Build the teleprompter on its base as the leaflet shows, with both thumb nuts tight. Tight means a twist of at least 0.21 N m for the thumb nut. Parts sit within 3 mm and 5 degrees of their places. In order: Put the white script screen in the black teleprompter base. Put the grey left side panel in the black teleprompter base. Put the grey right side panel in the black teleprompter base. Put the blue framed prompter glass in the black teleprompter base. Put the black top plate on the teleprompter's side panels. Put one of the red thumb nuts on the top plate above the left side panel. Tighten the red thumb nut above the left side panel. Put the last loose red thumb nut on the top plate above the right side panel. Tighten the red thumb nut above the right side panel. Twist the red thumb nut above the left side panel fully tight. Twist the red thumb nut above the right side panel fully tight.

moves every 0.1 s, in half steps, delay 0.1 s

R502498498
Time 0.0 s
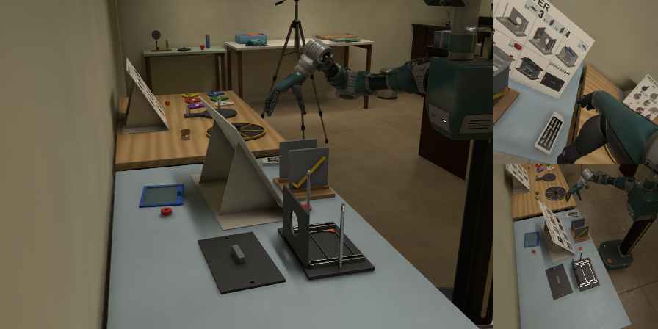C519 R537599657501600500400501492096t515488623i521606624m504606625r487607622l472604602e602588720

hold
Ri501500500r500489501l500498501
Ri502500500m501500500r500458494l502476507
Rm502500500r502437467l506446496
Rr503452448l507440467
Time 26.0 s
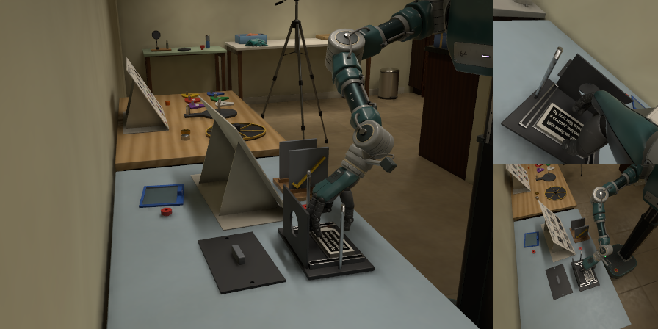C519 R552626506502600498404501474049t515514625i523578626m506577625r490540566l479539560e569537588

R505378508502484500500t500503500i500495500m500495500e472420530
R503382518504466502500t500503500i500496500m500497500e470414552
R501394544504456502500t500502500i500498500m500499500
R500414572506454502500t501515497i500493498m500494498r500500498l500500498
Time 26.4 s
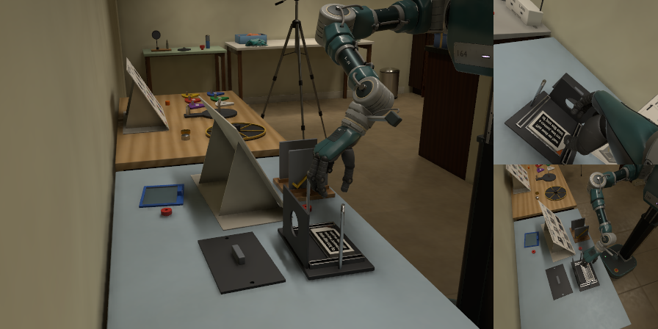C519 R552602510501600500410501456039t515519625i523573626m506573625r490540566l479539560e563520598

R500444598504454502500t500502500i500498500m500499500r500500501l501500500
R499472612504454504500i500501500m500501501r500500501l500500501e484458632
R499492620504454504500l500500501e494472635
R499500618504454504500e506474630
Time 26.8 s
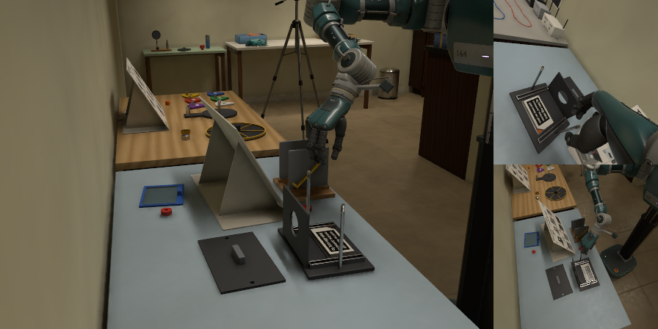C519 R551594532498600503429500429036t515522625i524572625m506572625r490540566l479539560e559511624

R501506618504454504500
R499506618504454504500
R499506620504454504500e537500636
R499508620504454504500e547516635
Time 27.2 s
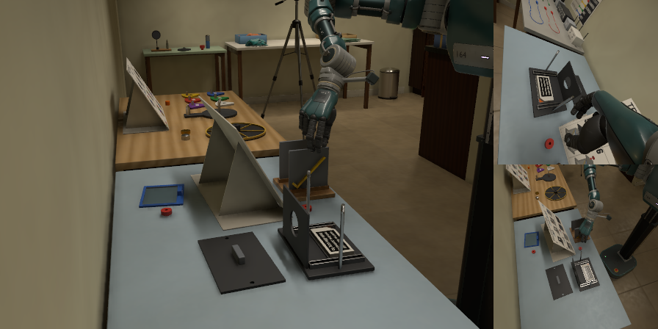C519 R550595557494600503455500410037t515521625i524572625m506572626r490540566l479539560e564508651

R501508618502456504500e556518626
R501506612502458504500e558502606
R500504602502460504500e557500588
R499504594502462504500e556516576
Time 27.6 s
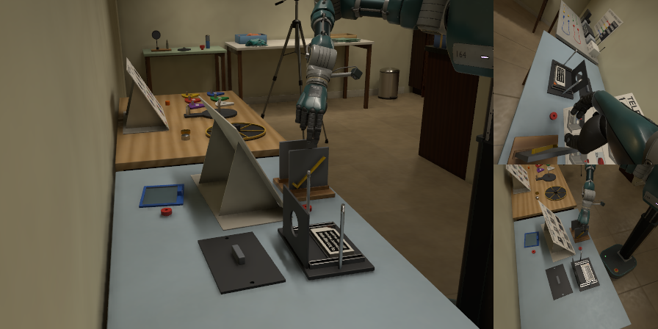C519 R550596580490600502483500401037t515521625i524572625m506572626r490540566l479539560e576511674

R499506594502462504500e562534577
R500506604500460504500e570542577
R500506608500458504500
R503514592500462504500
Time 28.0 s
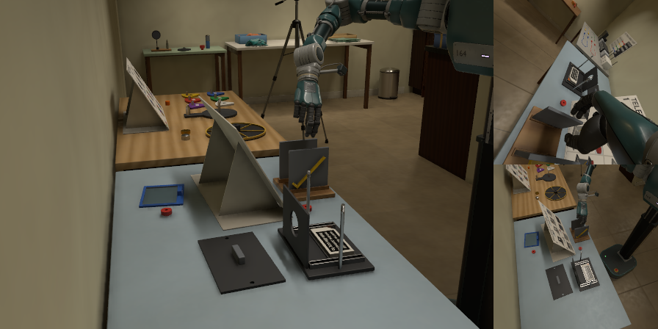C519 R549598601488599499510500401037t515521625i524572625m506572626r490540566l479539560e589517689

R503518564500470504500
R502514532500484502500
R501506510
hold
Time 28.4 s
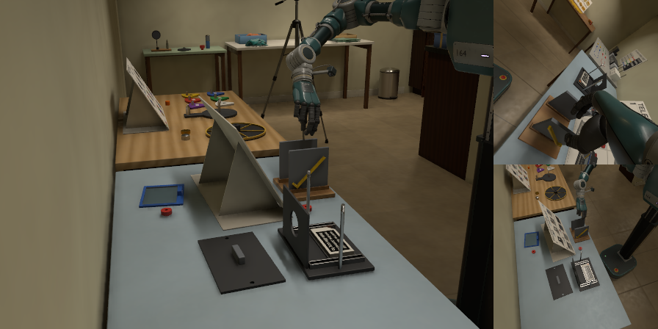C519 R549601610486599496523500403037t515521625i524572625m506572626r490540566l479539560e593519692

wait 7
R504498498
hold
hold
R504518502500498500500
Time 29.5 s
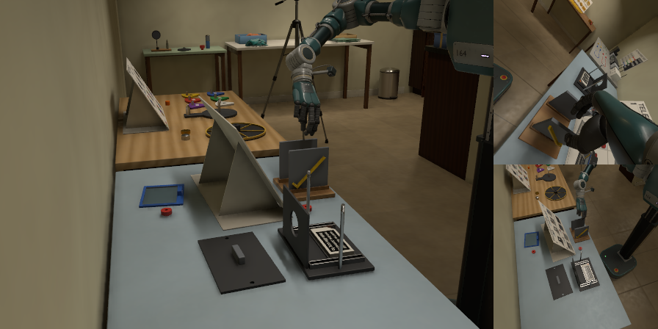C519 R549601610486599497523500403037t515521625i524572625m506572626r490540566l479539560e593519692

R504536504500496500500
R504546502500496500500
R504540500
R504532500
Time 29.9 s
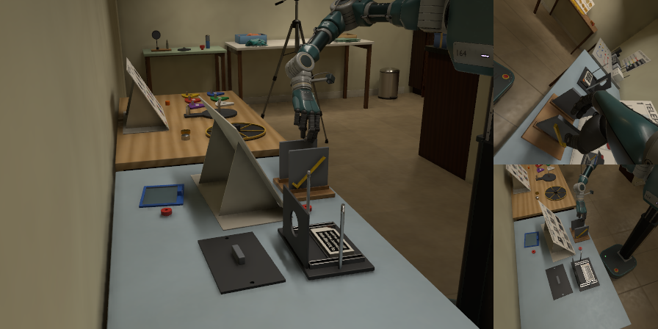C519 R549609610487599496525500403037t515521625i524572625m506572626r490540566l479539560e591520690

R504520500
R502510498
hold
hold
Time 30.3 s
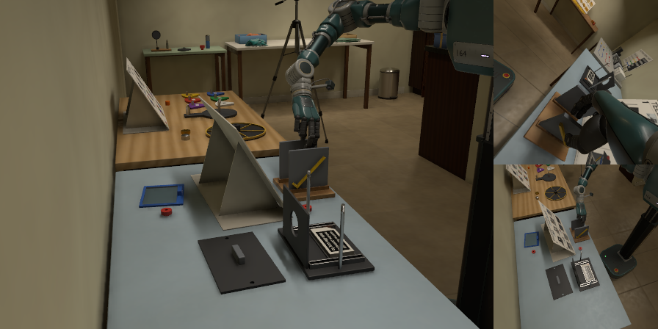C519 R549612610487599496525500403037t515521625i524572625m506572626r490540566l479539560e590521689

hold
Rt500505500i500498501m500497500
Rt500507500i500496501m500494500
R504498500t500507500i500495500
Rt500506500i500493500m500494500
Rt500505500i500493500m500494500
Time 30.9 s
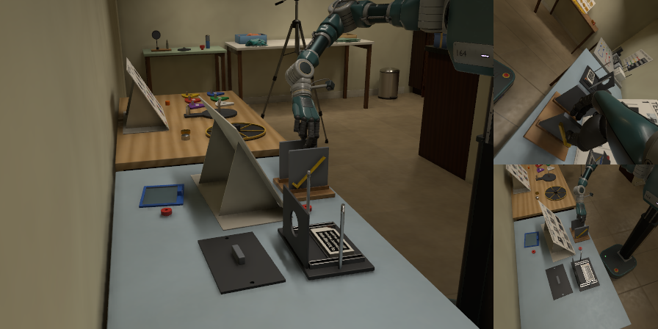C519 R549612610487599496525500403025t515528625i524568626m506567626r490540566l479539560e590521689

Rt500505500i500493500m500494500
Rt500505500i500493500m500494500
Rt500505500i500493500m500494500
Rt500506499i500493499m500494499
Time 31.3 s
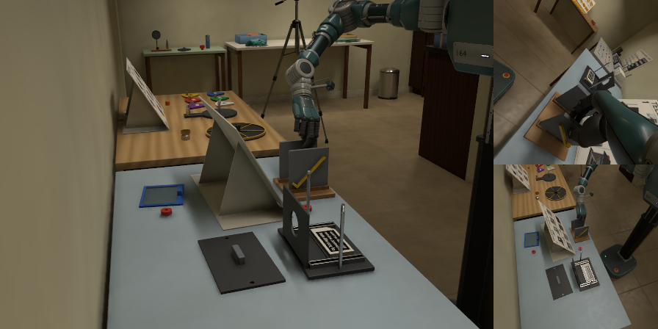C519 R549612610487599496525500403010t515534625i524559626m506559626r490540566l479539560e590521689

Rt500506499i500493499m500494499
Rt500503499i500497499m500499499
Rt500509497i499496498m500497498r500500499l500500499
Rt501515495i498493497m499495497r500500497l501500497
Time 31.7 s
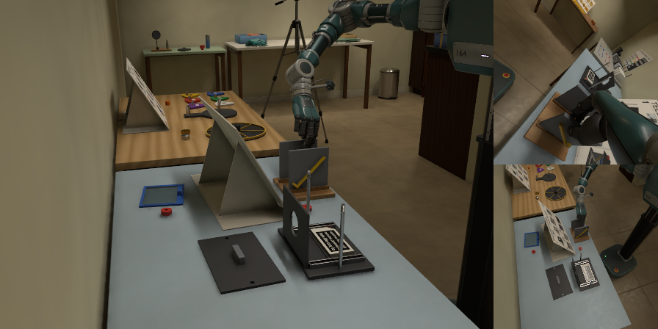C519 R549611610487599496525500403005t515535625i524555626m506556625r490540566l479539560e590521689

Rt502518494i498491497m499493497
Rt502516494r500500497l501500497
R502496498r500500497
R502490498i497491496r500500497l500500498
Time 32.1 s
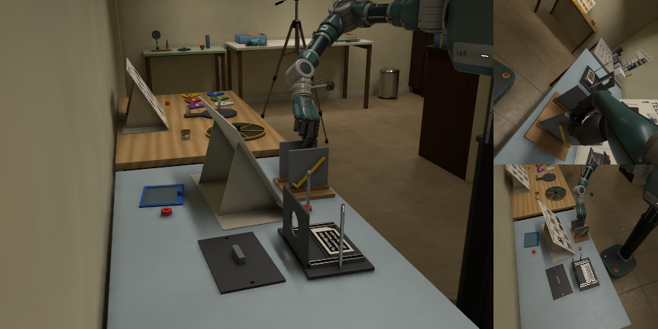C519 R549612610487599496525500403003t515537624i525555626m506555625r490540562l479539556e590521689

R504482498r500500497l500500498
R504470500
R504462500t502516494r500501497l500501498
R504454498
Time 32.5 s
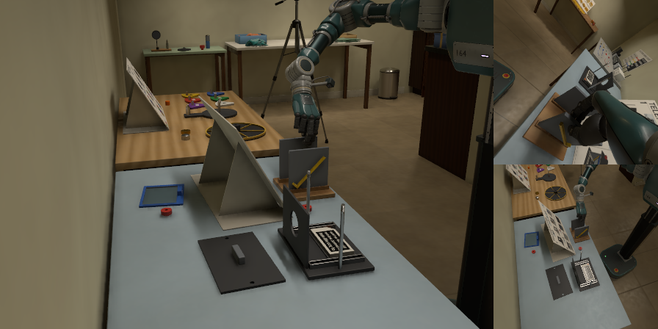C519 R549608610487599496525500403003t515537624i523555625m506555625r491540559l479539554e592520691

R504456498
R504472498r499501498l500501499
hold
R502498500
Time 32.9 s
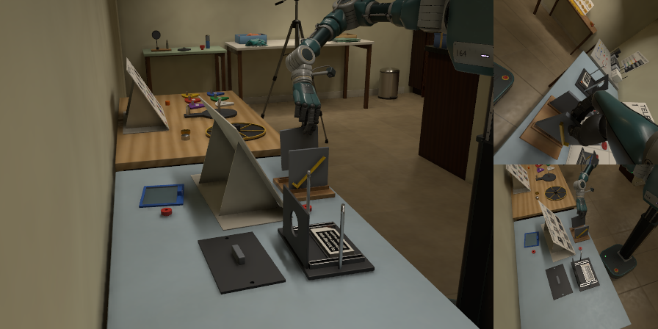C519 R550601610487599496525500403003t515537624i523555626m506555625r490542557l479541552e593520692

Rm500493496r500502499l500501499
R504492500
R504468500
R504438498
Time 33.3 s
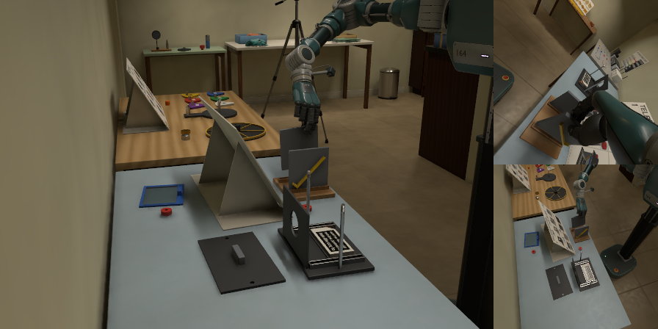C519 R550600610487599496525500403003t515537624i523555625m506555625r490543556l478542551e594519693

R505410492500500502500
R509396483498500502500
R511396463498500504500
R513408441
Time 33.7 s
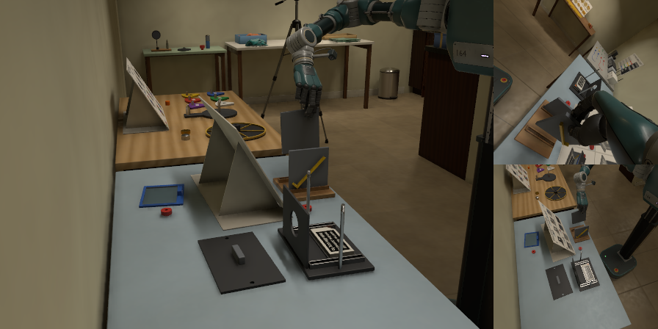C519 R550582608485599496525499403003t515537624i523555625m506555625r490543556l478542551e597518695

R516432417500500504500
R518456402498500504500e448462456
R522476392
R522486390498500504500
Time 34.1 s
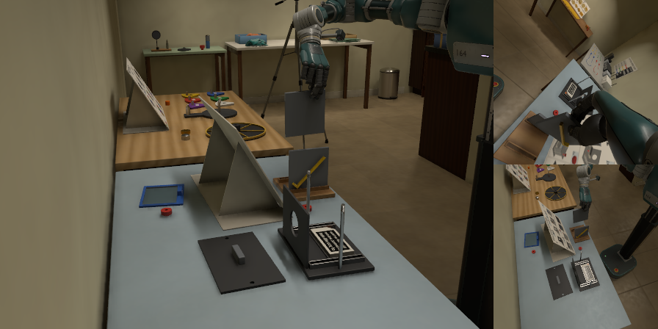C519 R553570591483598495525500403003t515537624i523555625m506555625r490543556l478542551e587511686

R523496388498500504500
R523496388496500504500
R523498388496500504500e443468416
R523498388496500504500
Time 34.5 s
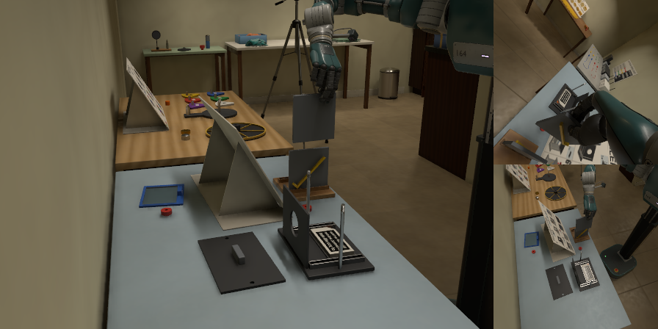C519 R556569568481598494525499403003t515537624i523555625m506555625r490543556l478542551e573505669

R523496388
R523496388498502504500
R521496388496502506500e466478396
R521496388e474478392
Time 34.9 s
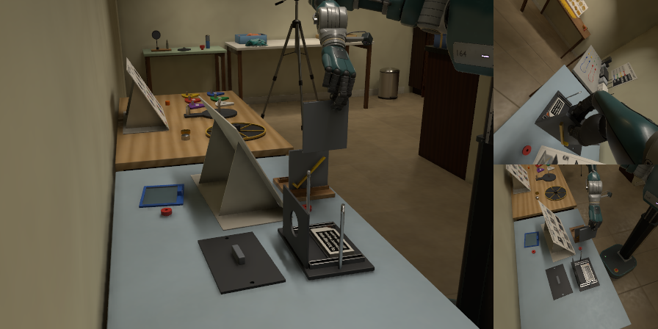C519 R560569546478597494525499403003t515537624i523555625m506555625r490543556l478542551e565499648

R522496390496500504500e481482391
R521496388496500504500
R523498388
R524498390498500504500
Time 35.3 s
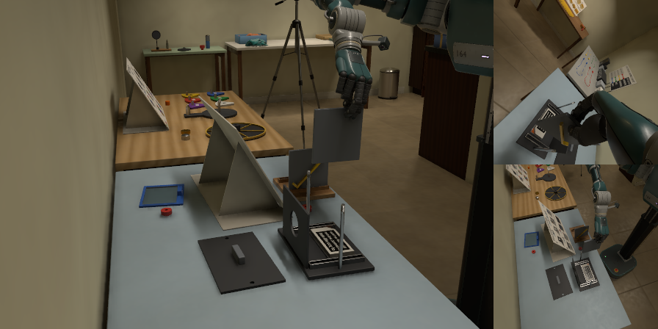C519 R564569523476597492525498403003t515537624i523555625m506555625r490543556l478542551e562497625

R522504390498500506500e506504391
R520512392496500506500e512510391
R520534400e514524397
R517558414496502504500e513542411
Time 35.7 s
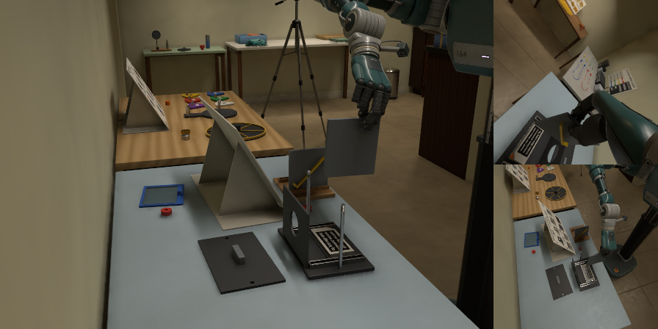C519 R568570501473596491525498403003t515537624i523555625m506555625r490543556l478542551e564499603

R511582437e511556429
R507598461498500506500e508566445
R503606484498500504500e503570468
R500604496e502572478
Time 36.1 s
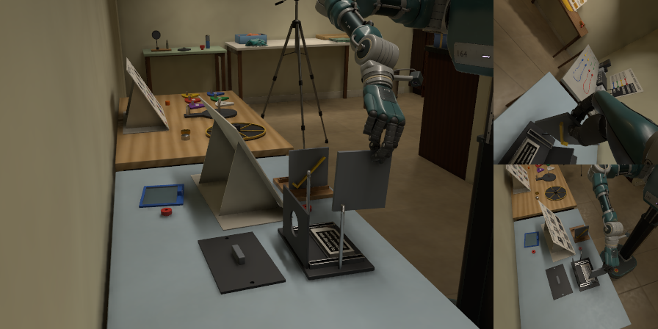C519 R571588489471595490525498403003t515537624i523555625m506555625r490543556l478542551e566511591

R498590502498500502500
R500572502
R502542502
R502516502
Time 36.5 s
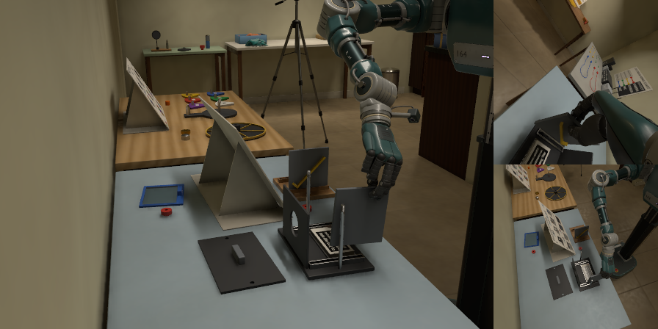C519 R570605489471595490524497403003t515537624i523555625m506555625r490543556l478542551e566522589

hold
hold
hold
R502500500
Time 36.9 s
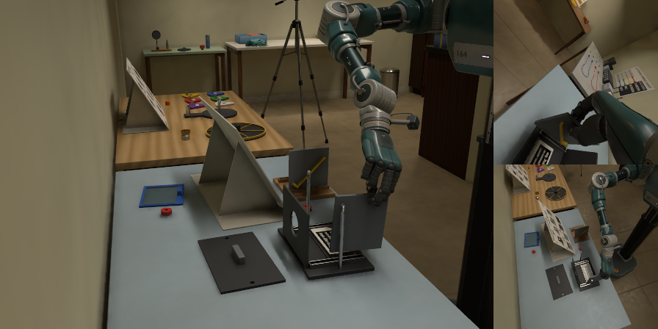C519 R570606489471595489524497403003t515537624i523555625m506555625r490543556l478542551e566522590

hold
hold
hold
Ri499492497
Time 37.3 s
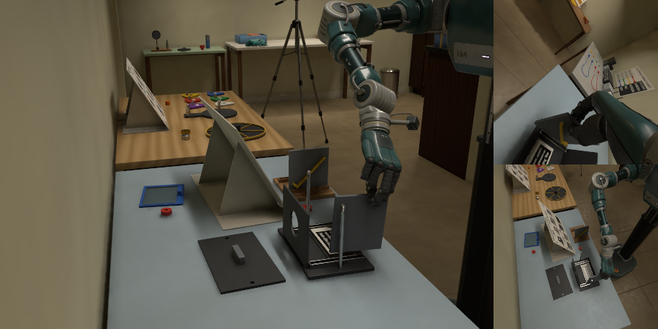C519 R570606489471595489524497403003t515537624i523555625m506555625r490543556l478542551e566522590

hold
R502498502
hold
hold
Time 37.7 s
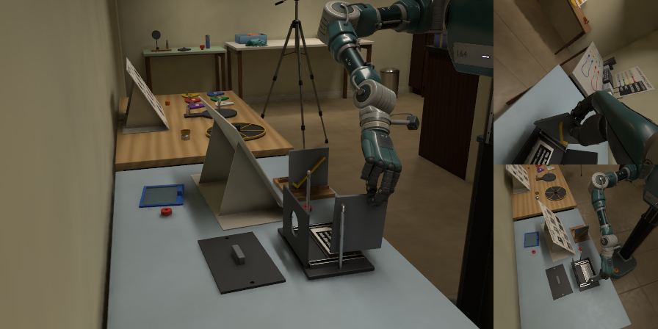C519 R570606489471595489524497403003t515537624i524555625m506556625r490543556l478542551e566522590

hold
R486502497498502502500
R468504497496504506500
R456508495496504506500
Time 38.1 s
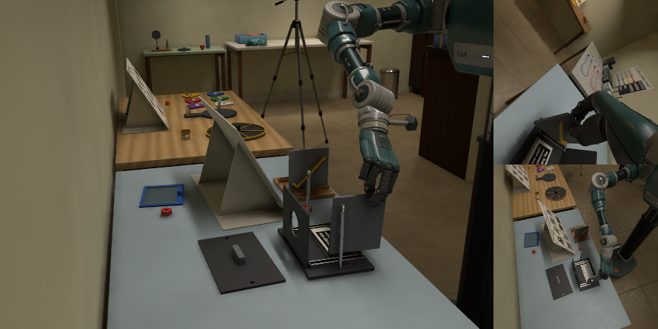C519 R567606488469594489523496403003t515537624i524555625m506556625r490543556l478542551e566523590

R459506495498504506500
R474504496498502504500
hold
hold
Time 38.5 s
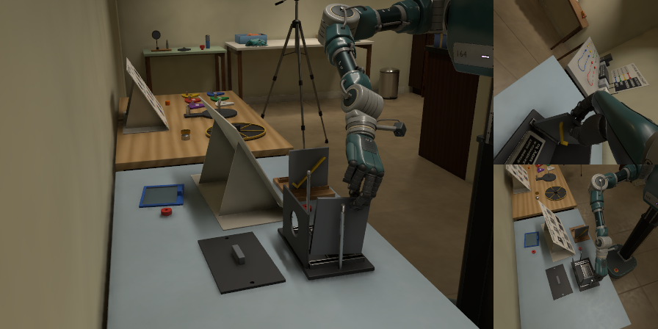C519 R560607487466593488522495403003t515537624i524555625m506556625r490543556l478542551e566524590

hold
hold
hold
hold
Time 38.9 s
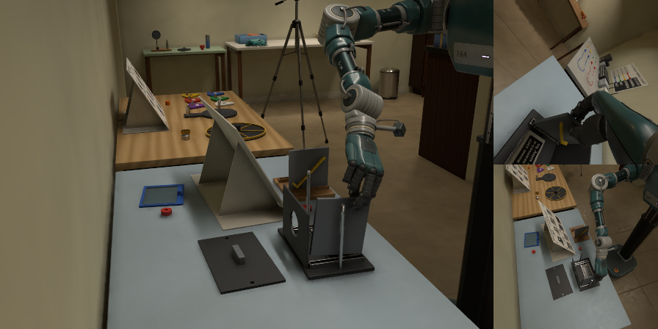C519 R560607488466593488522495403003t515537624i524555625m506556625r490543556l478542551e566524590

hold
R502500500498500502500
R502502498
R502506498
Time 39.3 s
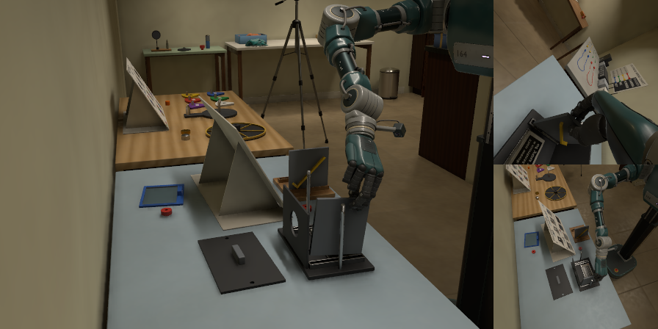C519 R560608487466593487522495403003t515537624i524555625m506556625r490543556l478542551e566525590

R502508496500500502500
R502512498
R504510498
R504504500
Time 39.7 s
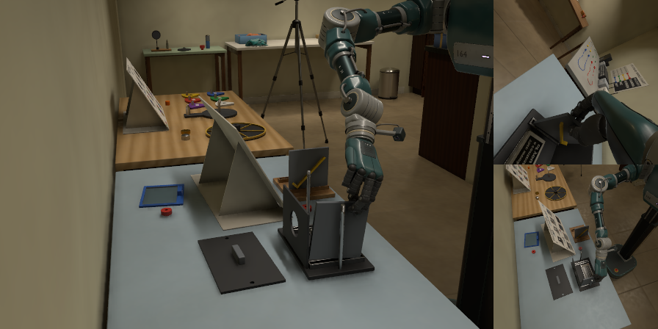C519 R560610487465593487522495403003t515537624i524555625m506556625r490543556l478542551e566527589

Re503492490
hold
hold
hold
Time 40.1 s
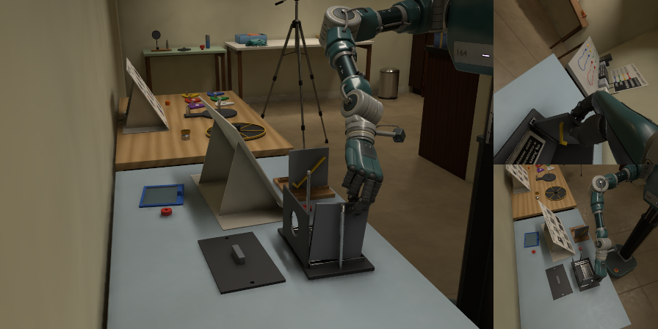C519 R560610487465593487522495403003t515537624i524555625m506556625r490543556l478542551e567526588

R508500501
R510502503500502498500t503516494m499492496
R506504504502502496500e500506502
R498504500503500492500e502506498
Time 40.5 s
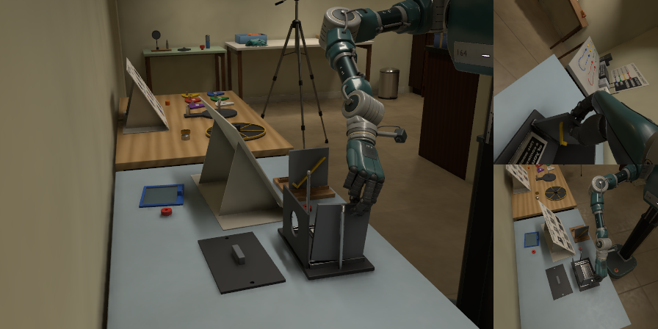C519 R561611487467593488521495402003t515537624i524555625m506556625r490543556l478542551e567527589

R492506499503500490500
R490506497503500488500
R490506497501500490500
R492504497501500492500
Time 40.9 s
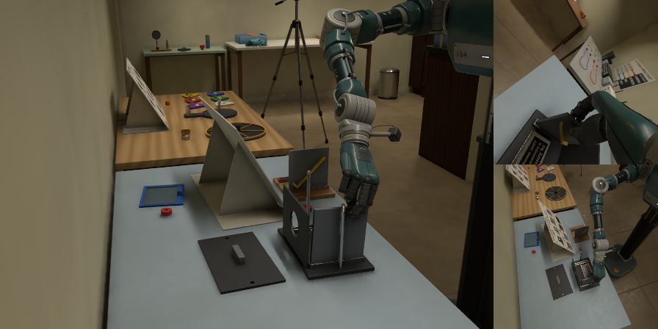C519 R559612487474596490521496402003t515537624i524555625m506556625r490543556l478542551e567528587

R496502498
R500500500500500498500
hold
hold
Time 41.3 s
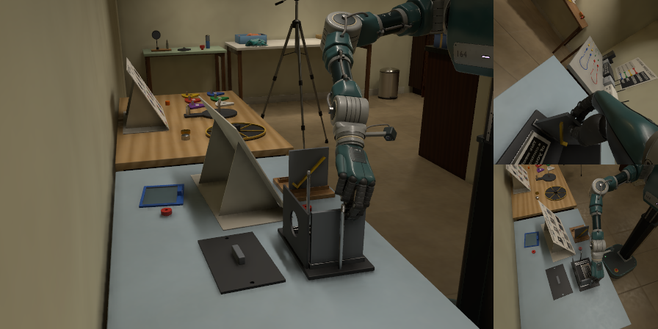C519 R558613486476597490521495402003t515537624i524555625m506556625r490543556l478542551e567529588

R502502502t502512496i499494498m500494497
Rt501504499i499498499m500498499
Rt500499500i500501500m500501500
R504502500502500500500t500499500i500501500m500501500
Rt500498500i500502500m500502500
Rt500498500i500502500m500503500
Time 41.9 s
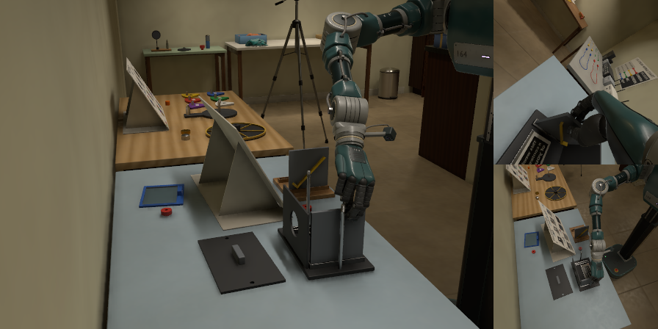C519 R558613486477597491521496402007t515535624i524556626m506557625r490543556l478542551e568530587

Rt500495500i500507500m500506500r500499501l500499501
Rt500490500i500512500m500510500r500499502
Rt500488500i500513500m500512500r500498506l501498505
Rt500492500r500499504l501499503
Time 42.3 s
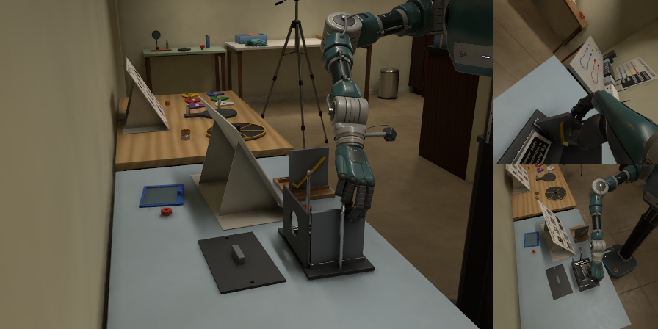C519 R558613486477597491521496402024t515527625i524566626m506566625r490542557l478541552e568530587

R502498500r500499507l501499505
Rr500499505l500499504
Rr500499503l500499504
Rr500500502
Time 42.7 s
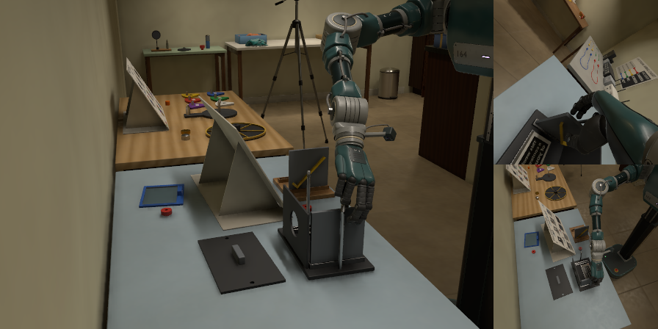C519 R558613486477597491521496402036t515522624i524572626m506572625r490540565l478539558e568530587

Rr500500501
hold
hold
R504462504
R503430514500500498500e486452521
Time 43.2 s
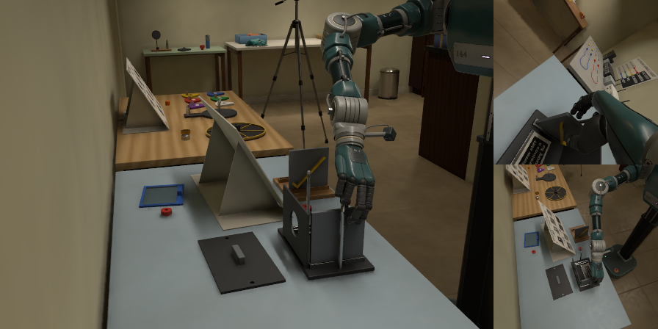C519 R558611486477597491521496402036t515521624i524572626m506572625r490540566l478539560e567528588

R502422546e476436548
R502448582502498496500e470448575
R500472606504498496500
R501492616504498496500
